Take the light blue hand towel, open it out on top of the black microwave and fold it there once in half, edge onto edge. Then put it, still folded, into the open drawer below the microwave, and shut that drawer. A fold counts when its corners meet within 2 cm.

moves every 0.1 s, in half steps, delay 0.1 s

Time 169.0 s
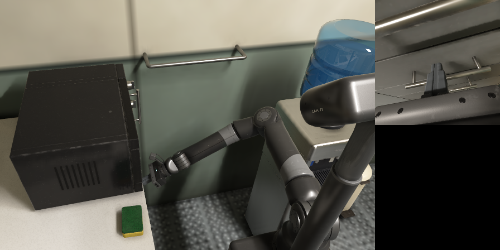C541 R457782468416550479476500597000e591699484

R564448516501500494500
R556436515503500486520
R549422511504502482500e503356460
R546416512504502482530e496352446
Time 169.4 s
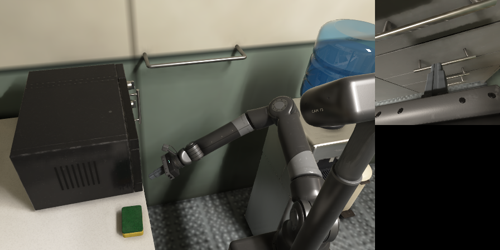C541 R471772472418554480476500597000e601682482

R546414512504502482500
R544412512504502482525
R543412511504502482500
R541418511504502482500
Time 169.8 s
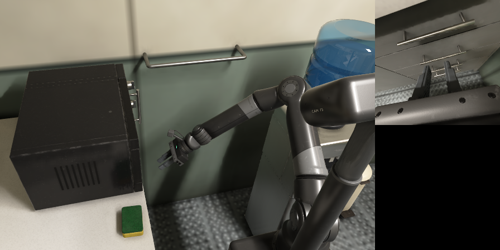C541 R481754474426565483478500598033e600651468

R525446506
R508480502501500496500
hold
hold
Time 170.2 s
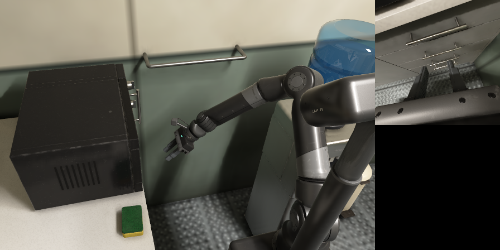C541 R487742476431571485479500598040e597635455

hold
hold
R500498500
hold
